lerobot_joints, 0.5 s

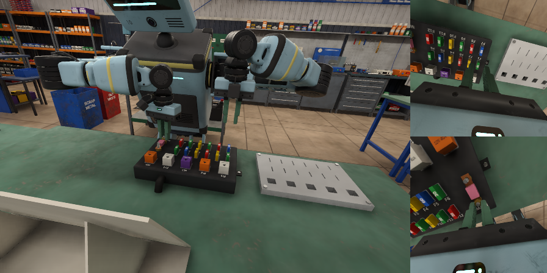R joints 122 3 -88 110 -87 91 119, 339 64 72, 0 0 -100, -21 -98 0, 13. L joints 126 68 -72 132 -71 106 -113, 360 291 171, 0 0 -100, 0 100 0, 21. Torso joints 379. Base. Camera 905 290 371, -89 -12 -44, -16 98 6
{"right_j1.pos": 121.6, "right_j2.pos": 2.7, "right_j3.pos": -88.4, "right_j4.pos": 109.9, "right_j5.pos": -86.9, "right_j6.pos": 90.9, "right_j7.pos": 119.2, "right_grip.pos": 11, "left_j1.pos": 125.9, "left_j2.pos": 67.9, "left_j3.pos": -72.5, "left_j4.pos": 131.8, "left_j5.pos": -71.5, "left_j6.pos": 105.9, "left_j7.pos": -113.2, "left_grip.pos": 19, "t1.pos": 378.5, "forward.pos": 0.0, "left.pos": 0.0, "turn_left.pos": 0.0}

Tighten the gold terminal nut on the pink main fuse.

{"right_j1.pos": 121.8, "right_j2.pos": 2.4, "right_j3.pos": -88.6, "right_j4.pos": 109.6, "right_j5.pos": -86.8, "right_j6.pos": 90.6, "right_j7.pos": 137.5, "right_grip.pos": 9, "left_j1.pos": 125.9, "left_j2.pos": 67.9, "left_j3.pos": -72.5, "left_j4.pos": 131.8, "left_j5.pos": -71.4, "left_j6.pos": 105.9, "left_j7.pos": -113.2, "left_grip.pos": 18, "t1.pos": 378.5, "forward.pos": 0.0, "left.pos": 0.1, "turn_left.pos": 0.0}
